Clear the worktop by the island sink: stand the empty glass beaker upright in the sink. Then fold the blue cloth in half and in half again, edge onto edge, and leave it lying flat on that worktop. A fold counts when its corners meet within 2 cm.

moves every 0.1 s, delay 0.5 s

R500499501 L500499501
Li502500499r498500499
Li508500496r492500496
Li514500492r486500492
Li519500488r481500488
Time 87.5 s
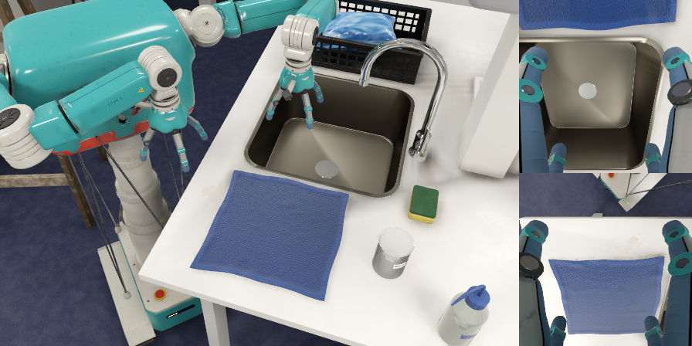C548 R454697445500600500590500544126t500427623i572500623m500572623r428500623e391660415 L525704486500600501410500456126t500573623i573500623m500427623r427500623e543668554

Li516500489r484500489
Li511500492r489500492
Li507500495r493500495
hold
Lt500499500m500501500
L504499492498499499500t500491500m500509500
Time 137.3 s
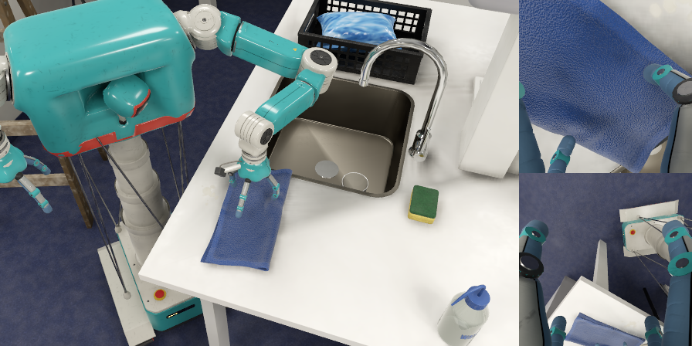C548 R382690403500600500547500588126t500427623i572500623m500572623r428500623e314657405 L499745451498600501405498532090t500551623i596500608m500447623r404500609e539695511

L496497484499482500500t500491500m500512500
L496497485499482499500t500489500m500512500
L496497485500482499500t500488500m500510500
L496498485500482500500t500488500m500505500
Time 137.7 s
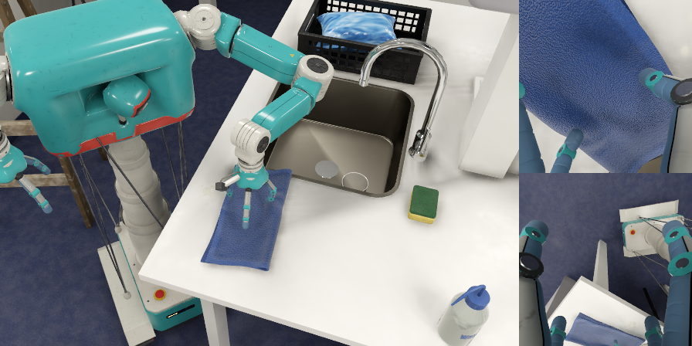C548 R382690403500600500547500588126t500427623i572500623m500572623r428500623e314657405 L497745445498600501400498509076t500548623i596500608m500459623r404500609e537696506

L496498484500482500500t500488500m500504500
L496498484500482500500t500497499m500506498
L495498485500482500500t500498500m500502500
L496497485500482500500t500497499m500503499
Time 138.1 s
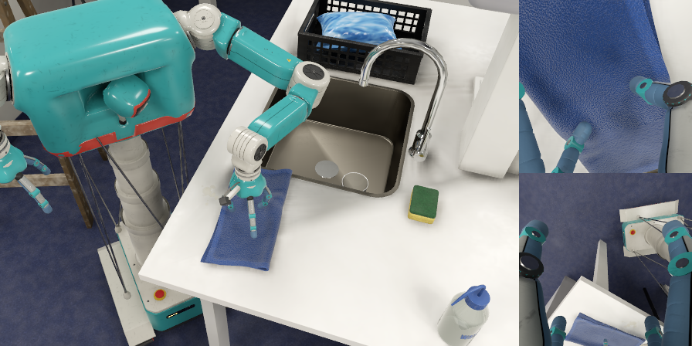C548 R382690403500600500547500588126t500427623i572500623m500572623r428500623e314657405 L495745437499600500402499478048t500535623i596500608m500474623r404500609e532697499

L496497485499483499500t500491498i497500502m500509497r502500502
L496498485499483499500t500497500i501500500m500499500r499500500
L496498485500482500500t500497499i499500501m500505498r501500501
L496497484500482500500t500502501i502500499m500495502r499500499
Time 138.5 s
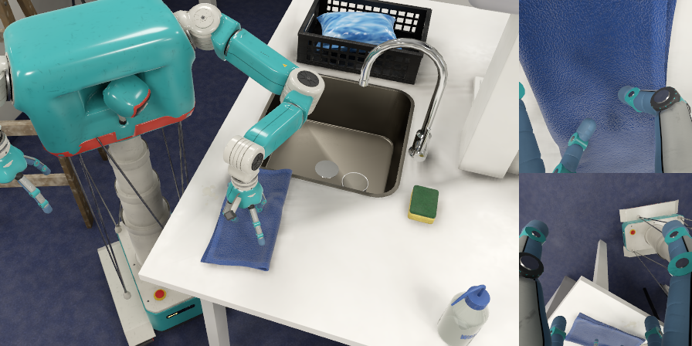C548 R382690403500600500547500588126t500427623i572500623m500572623r428500623e314657405 L494744430499600501412499452034t500526623i596500608m500479622r404500609e528698493

L495497484500482500500
L495498485500482500500r497500497
L496498485500482500500
L496499485500482499500
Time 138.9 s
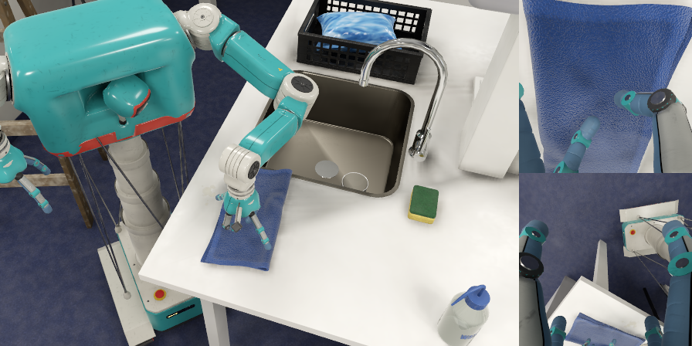C548 R382690403500600500547500588126t500427623i572500623m500572623r428500623e314657405 L493744423499600500428500431026t500521622i596500609m500482621r404500609e524698487

L496502485499483499500r498500498
L496504485499484500500m500499500
L496504487500486500500
L497504491500489500500
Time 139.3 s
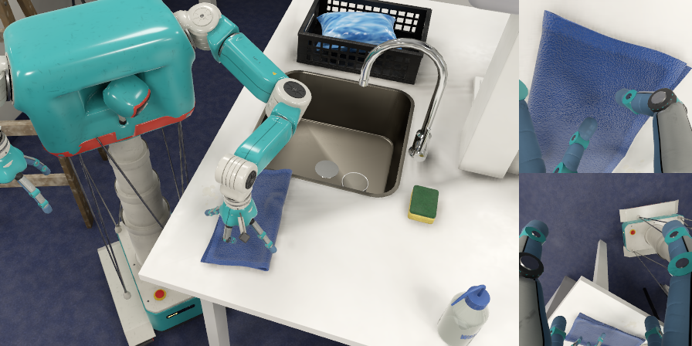C548 R382690403500600500547500588126t500427623i572500623m500572623r428500623e314657405 L491744416499600500449500414030t500522623i597500608m500479623r406500611e519697482

L499502496r498500498
L500500499500498500500
hold
Lr498500498
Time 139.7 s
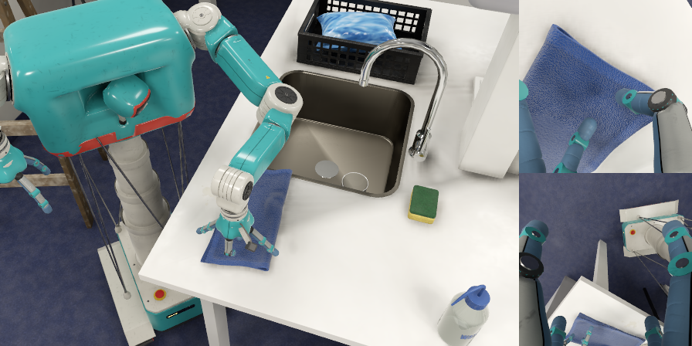C548 R382690403500600500547500588126t500427623i572500623m500572623r428500623e314657405 L489745409500600500471500404031t500522623i596500608m500478623r407500611e513697477

hold
L499502503r498500498
L499508505r498500498
L499511505r498500498
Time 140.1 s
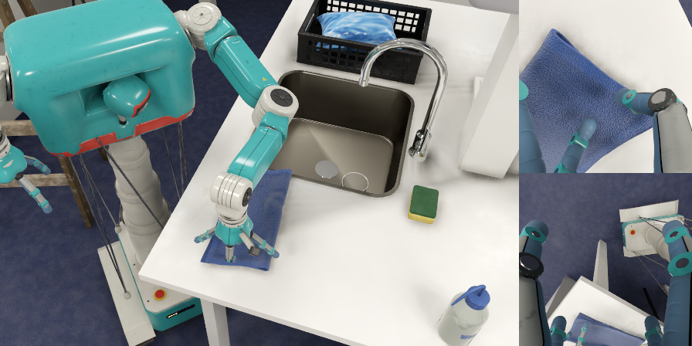C548 R382690403500600500547500588126t500427623i572500623m500572623r428500623e314657405 L489746408500600500477500403031t500522623i596500608m500478623r408500612e512697476

L500511505
L500507504
L500504502
L499502501
L499501501
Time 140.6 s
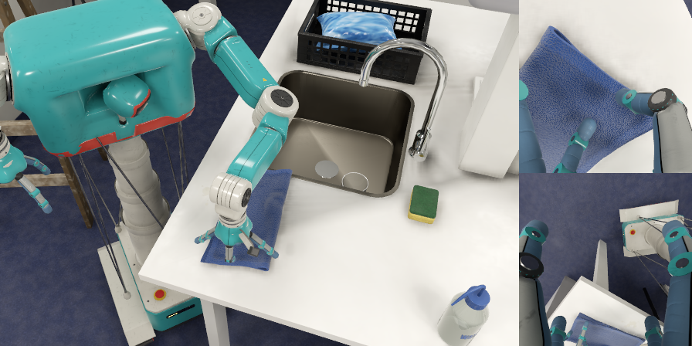C548 R382690403500600500547500588126t500427623i572500623m500572623r428500623e314657405 L489749409500600500477500403031t500522623i596500608m500478623r409500613e512699477

L499501501
L500501501
L500501501
Lt500500501
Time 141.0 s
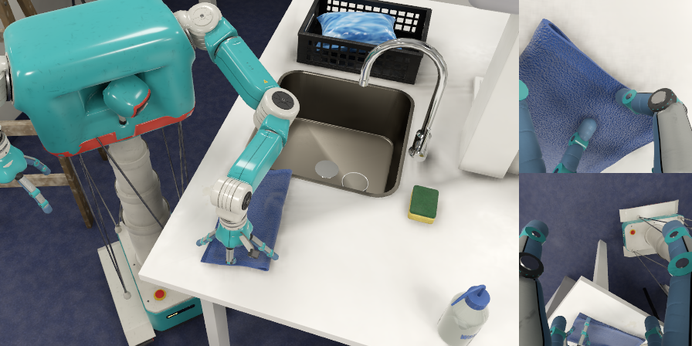C548 R382690403500600500547500588126t500427623i572500623m500572623r428500623e314657405 L489752410500600500477500403031t500522623i596500608m500478623r410500614e513700478

Lm500499501
hold
hold
hold
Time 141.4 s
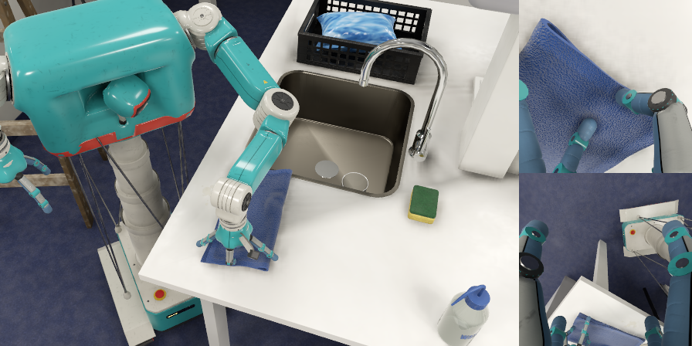C548 R382690403500600500547500588126t500427623i572500623m500572623r428500623e314657405 L489753410500600500477500403030t500522623i596500608m500478623r410500614e513701478

Lt500495500m500504500r494500495
Lm500505500
Lt500494500
Lt500495500m500505500
Lt500495500m500505500
Lt500495500m500505500
Lt500495500m500505500
Lt500495500m500505500
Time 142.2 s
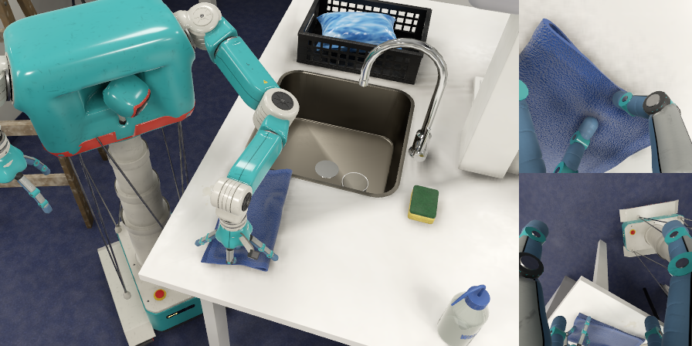C548 R382690403500600500547500588126t500427623i572500623m500572623r428500623e314657405 L489753410500600500477500403022t500517623i596500608m500481623r405500610e513701478

Lt500495500m500505500
Lt500494500m500505500
Lt500494499m500506499
Lt500496498m500505498
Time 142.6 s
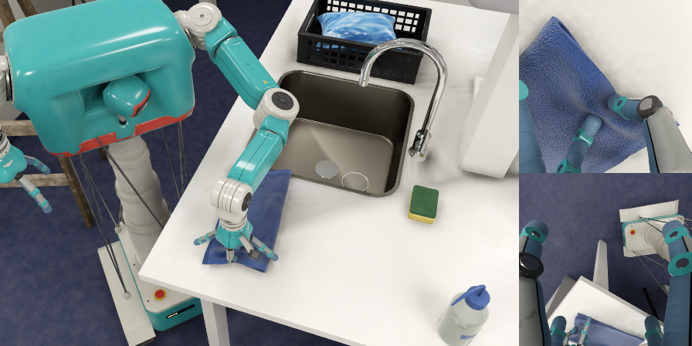C548 R382690403500600500547500588126t500427623i572500623m500572623r428500623e314657405 L489753410500600500477500403012t500511623i596500608m500486623r404500609e513701478

Lt500489494i498500502m500516492r501500501
Lt500483490i495500504m500525485r504500503
Lt500481488i494500505m500527482r507500505
Lt500483488i495500504
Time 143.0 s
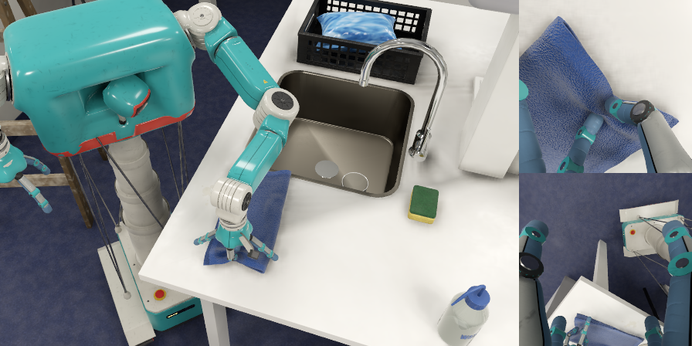C548 R382690403500600500547500588126t500427623i572500623m500572623r428500623e314657405 L489753410500600500477500403007t500508625i596500608m500487625r404500609e513700478

Li495500504r505500504
L499500500i495500504r506500504
Li494500504
L500498500i495500504r506500504
L499495499r506500503
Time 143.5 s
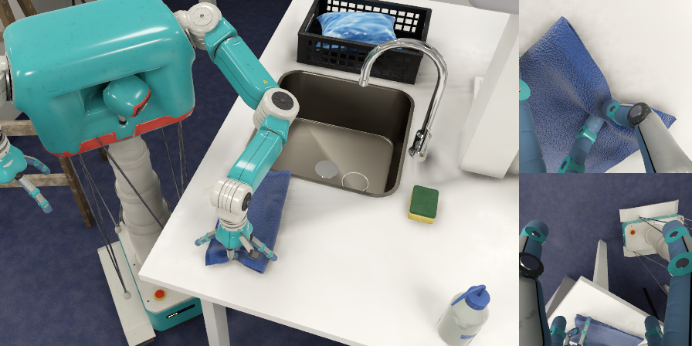C548 R382690403500600500547500588126t500427623i572500623m500572623r428500623e314657405 L489753410500600500477500403002t500505623i592500612m500489624r409500613e513701478

L498492495i496500502r506500503
L496491489i498500501r505500503
L495492484r505500502
L494493480i497500501r504500502
